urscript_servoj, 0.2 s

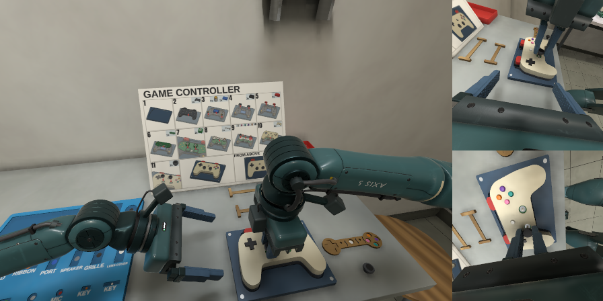R joints 78 33 -79 126 -95 99 -9, 330 -86 65, 0 0 -100, -99 -17 0, 19. L joints 44 57 -65 133 80 -36 -20, 337 28 63, 14 -85 -50, -99 -16 0, 110. Torso joints 253. Base. Head 0 36. Camera 117 0 448, 81 0 -58, 0 -100 0
servoj([1.3680, 0.5804, -1.3837, 2.1915, -1.6658, 1.7299, -0.1523]) # right
rq_move(212) # right
servoj([0.7693, 0.9966, -1.1327, 2.3137, 1.3947, -0.6347, -0.3482]) # left
rq_move(1) # left
set_torso([0.253])
set_base([0.000, 0.000, 0.0000])
set_head([-0.0006, 0.6198])

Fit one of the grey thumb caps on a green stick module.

servoj([1.3649, 0.5824, -1.3865, 2.1941, -1.6701, 1.7277, -0.1524]) # right
rq_move(228) # right
set_base([0.000, 0.000, -0.0003])
